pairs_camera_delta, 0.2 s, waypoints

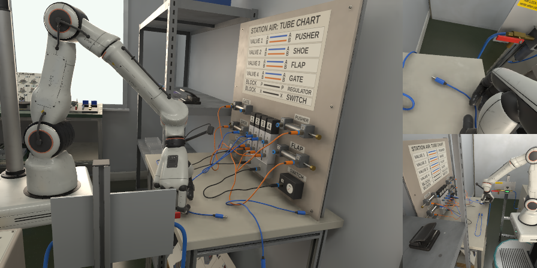R -40 229 903, 19 85 49, -17 52 -83, 11, tips 24 44 154, 25 90 157, 9 62 105, -14 57 94, -30 55 84. Base. Camera 1311, 8 -97 -24

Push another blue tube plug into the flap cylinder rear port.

position x=-19 y=-3 z=+18 rotation rx=+0.4 ry=+3.4 rz=+1.2 grip=+1 thumb thumb_x=-1 thumb_y=+0 thumb_z=+0 index index_x=-1 index_y=+2 index_z=+1 middle middle_x=+0 middle_y=+0 middle_z=+0 ring ring_x=+0 ring_y=+0 ring_z=+0 little little_x=+0 little_y=+0 little_z=+0 | base forward=+0 left=+0 turn_left=+0.0
